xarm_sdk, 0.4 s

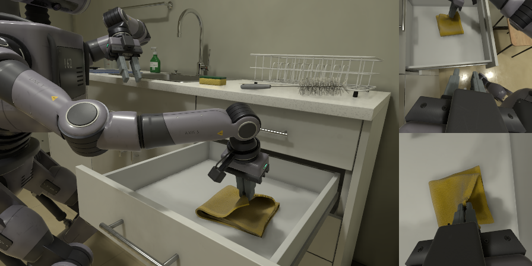R 628 -312 696, 24 33 -92, 74 -67 -5, 7. L 328 -47 943, 29 -50 -82, -86 -50 0, 28. Camera 432 -877 998, 13 96 -26, 99 -12 5
right.set_servo_cartesian([628.5, -312.3, 696.2, -176.9, -23.5, 46.5])
right.set_gripper_position(63)
left.set_servo_cartesian([327.6, -47.0, 943.1, 179.9, -35.0, -59.7])
left.set_gripper_position(255)

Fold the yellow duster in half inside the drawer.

right.set_servo_cartesian([637.6, -318.8, 677.9, -178.1, -25.0, 46.1])
right.set_gripper_position(45)
